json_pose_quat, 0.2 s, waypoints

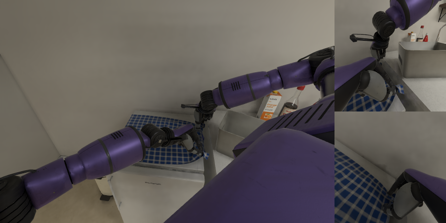R 640 -751 26, 0 1 -100, 65 -76 0, 21, tips 26 48 217, 27 115 218, 11 75 124, -17 70 111, -37 69 103. L 450 -552 69, -46 -40 -80, -56 83 -9, 0, tips 26 -69 216, 29 -95 218, 12 -79 110, -18 -75 98, -39 -73 89. Head -38 34. Camera 112 -54 728, 65 -51 -57, -61 -79 1
{"right": {"position": [0.640, -0.751, 0.026], "rotation": [0.003, -0.938, -0.345, -0.003], "gripper": 0.021, "thumb": [0.026, 0.048, 0.217], "index": [0.027, 0.115, 0.218], "middle": [0.011, 0.075, 0.124], "ring": [-0.017, 0.070, 0.111], "little": [-0.037, 0.069, 0.103]}, "left": {"position": [0.450, -0.552, 0.069], "rotation": [0.290, 0.262, -0.911, 0.134], "gripper": 0.000, "thumb": [0.026, -0.069, 0.216], "index": [0.029, -0.095, 0.218], "middle": [0.012, -0.079, 0.110], "ring": [-0.018, -0.075, 0.098], "little": [-0.039, -0.073, 0.089]}, "head": [-0.661, 0.593]}

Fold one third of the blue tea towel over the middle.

{"right": {"position": [0.638, -0.752, 0.022], "rotation": [0.004, -0.939, -0.344, 0.000], "gripper": 0.032, "thumb": [0.026, 0.041, 0.218], "index": [0.026, 0.123, 0.220], "middle": [0.011, 0.075, 0.128], "ring": [-0.017, 0.070, 0.115], "little": [-0.037, 0.069, 0.104]}, "left": {"position": [0.451, -0.552, 0.069], "thumb": [0.029, -0.096, 0.206], "index": [0.033, -0.070, 0.208], "ring": [-0.018, -0.076, 0.097], "little": [-0.038, -0.073, 0.089]}, "head": [-0.661, 0.590]}
